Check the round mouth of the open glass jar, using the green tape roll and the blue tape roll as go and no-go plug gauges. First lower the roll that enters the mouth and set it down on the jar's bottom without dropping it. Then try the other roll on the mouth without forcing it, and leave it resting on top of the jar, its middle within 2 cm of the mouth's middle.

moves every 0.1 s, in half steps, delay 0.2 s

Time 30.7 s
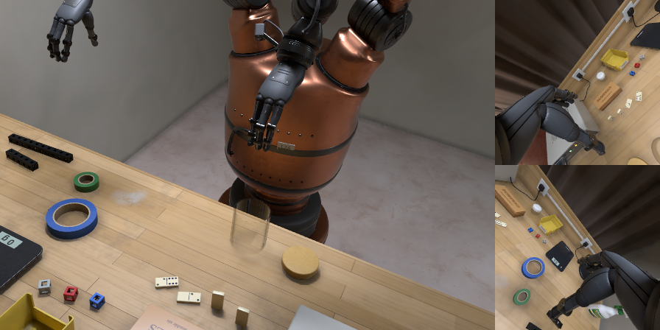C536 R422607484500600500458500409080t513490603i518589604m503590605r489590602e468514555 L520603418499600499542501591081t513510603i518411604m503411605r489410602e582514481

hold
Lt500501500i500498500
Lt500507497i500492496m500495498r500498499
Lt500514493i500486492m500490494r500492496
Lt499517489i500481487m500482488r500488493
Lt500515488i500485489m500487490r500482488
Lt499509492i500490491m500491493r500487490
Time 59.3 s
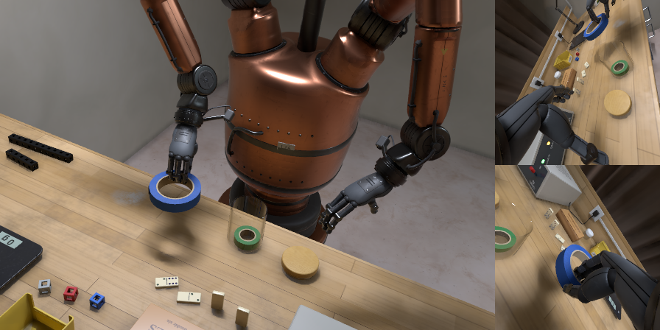C536 R491664456500600495484495401012t513525604i516550606m503549606r490553602e458554500 L569655422500600500592500540081t513522596i518399597m503399598r489398595e583538454

R594498498500494500500e551518454
R589504499e555522455
R587506499e559524455
R571506500
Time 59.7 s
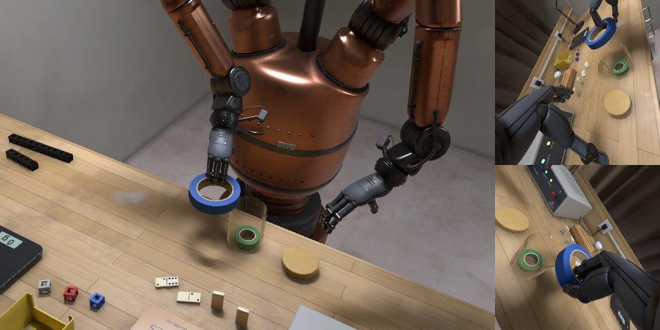C536 R508664456500600495489495401012t513524605i518549606m503548605r490553602e469557490 L569655422500600500592500540081t513522596i518399597m503399598r489398595e583538453

R553504501
R528502501
hold
hold
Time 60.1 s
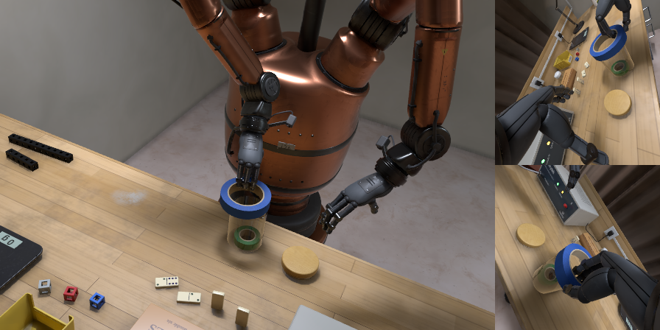C536 R522665456500600495489495401012t513524605i518549606m503548605r490553602e477560484 L569655422500600500592500540081t513522596i518399597m503399598r489398595e583538453

hold
R498502500
R498506498
R499508496
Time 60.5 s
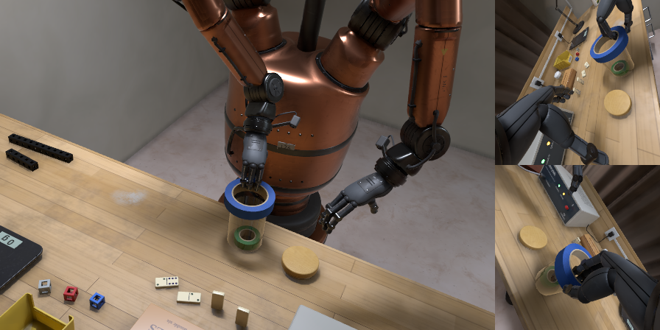C536 R522666456500600495489495401012t513524605i518549606m503548605r490553602e477561484 L569655422500600500592500540081t513522596i518399597m503399598r489398595e583538453

R499508496498500502500
R499510496
R500510498
R500508500
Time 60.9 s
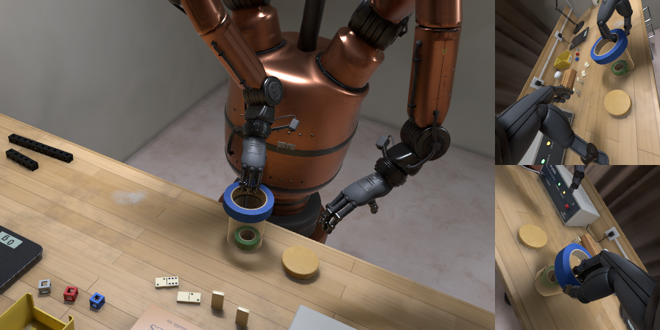C536 R522668455499600494489494401012t513524605i518549606m503548605r490553602e478563484 L569655422500600500592500540081t513522596i518399597m503399598r489398595e583538453

R498508502
R498510502
R500498500
hold
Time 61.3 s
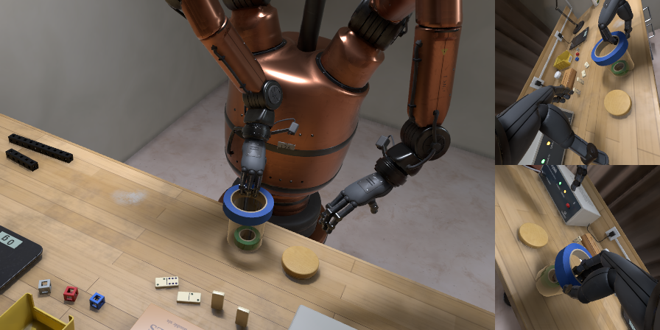C536 R522669455499600494489494401012t513523605i518549606m503548605r490553602e478564483 L569655422500600500592500540081t513522596i518399597m503399598r489398595e583538453

hold
hold
hold
hold
R500500502t499517495i499488496m501495498
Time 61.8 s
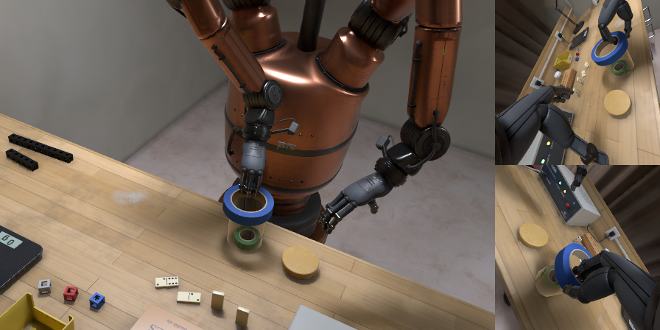C536 R522669455499600494489494401013t513523605i519549606m503548605r490553602e478564483 L569655422500600500592500540081t513522596i518399597m503399598r489398595e583538453

Rt500507498i499496498m500498499r500499500
Rt500499500i500501500m500501500r500501500
Rt500497500i500503500m499503500r500503500
Rt500495500i500505500m500505500r500505500
Rt500487500i500517499m500515500r500510500
Rt500490500i500515499r500511500
Rt500496500i500509499m500509500r500506500
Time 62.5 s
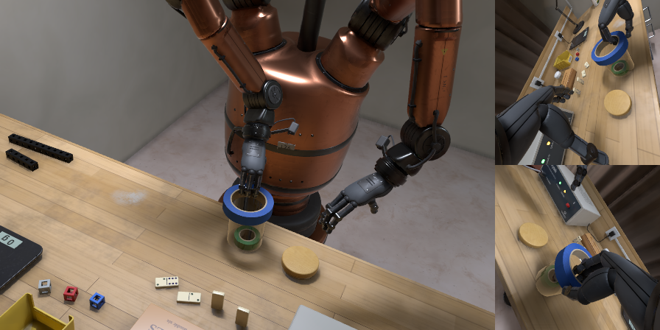C536 R522669455499600494489494401021t513519605i518553606m503553605r490557602e478564483 L569655422500600500592500540081t513522596i518399597m503399598r489398595e583538453

Rt500502500
Ri499499500
R500496500m501500500
R500476500
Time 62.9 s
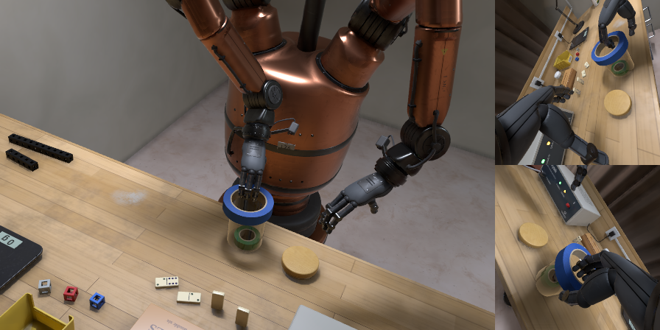C536 R522669455499600494489494401038t513514605i518565605m503564605r490565602e478564483 L569655422500600500592500540081t513522596i518399597m503399598r489398595e583538453

R498450500
R492430501
R481422505
R454428508
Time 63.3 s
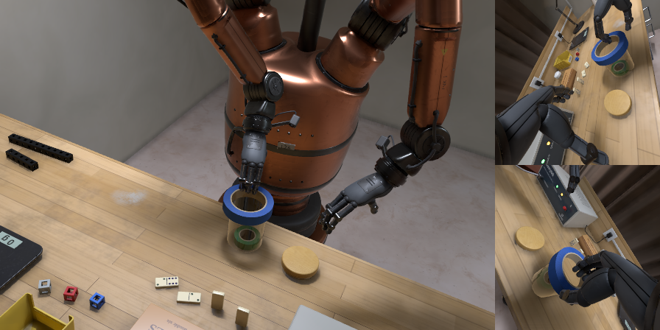C536 R521660455499600494489494401037t513514605i517565605m504564605r490564602e477555487 L569655422500600500592500540081t513522596i518399597m503399598r489398595e583538453

R427442510e447434570
R407458512e436450578
R396468514e437458582
R392474516
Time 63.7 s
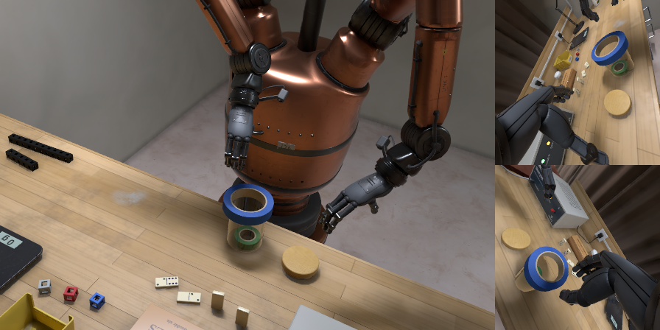C536 R507647457499600494489494401037t513514605i517565605m504564605r490564602e468540501 L569655422500600500592500540081t513522596i518399597m503399598r489398595e583538453

R396478514
R417482512
R440486508
R469492505
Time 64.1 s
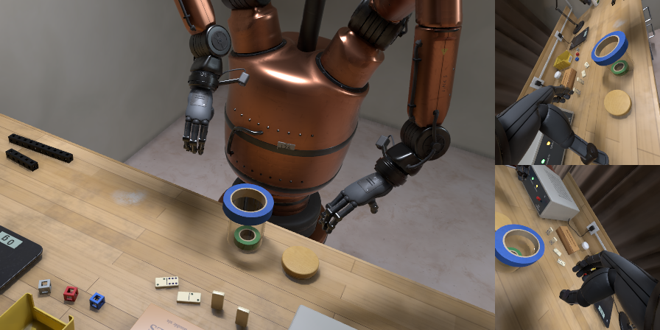C536 R485642460499600494489494401037t513514605i517565605m504564605r490564602e458534517 L569655422500600500592500540081t513522596i518399597m503399598r489398595e583538453

R489498502
hold
hold
hold
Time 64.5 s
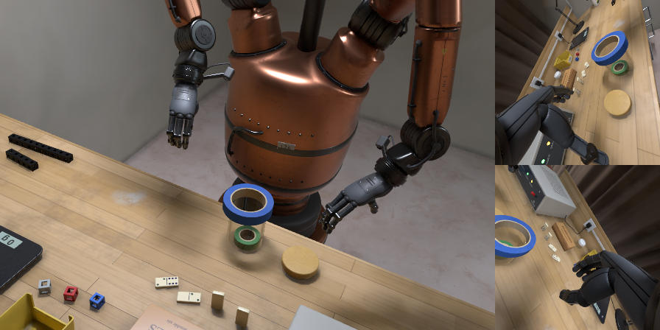C536 R482642460499600494489494401037t513514605i517565605m504564605r490564602e457533520 L569655422500600500592500540081t513522596i518399597m503399598r489398595e583538453

hold
hold
hold
hold
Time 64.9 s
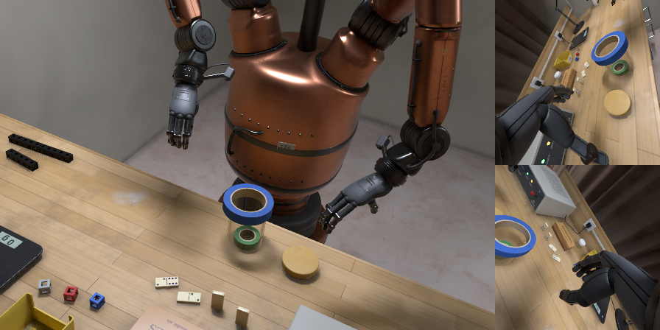C536 R482642460499600494489494401037t513514605i517565605m504564605r490564602e457533520 L569655422500600500592500540081t513522596i518399597m503399598r489398595e583538453

hold
hold
hold
hold
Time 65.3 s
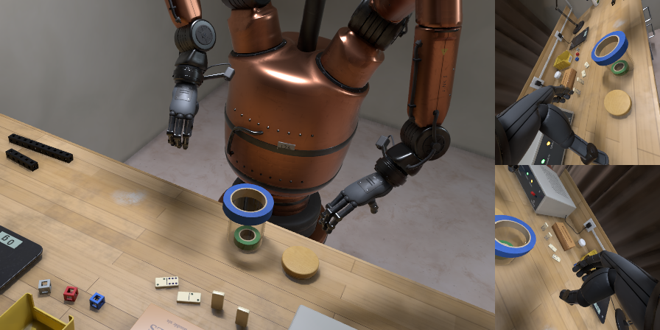C536 R482642460499600494489494401037t513514605i517565605m504564605r490564602e457533520 L569655422500600500592500540081t513522596i518399597m503399598r489398595e583538453

done
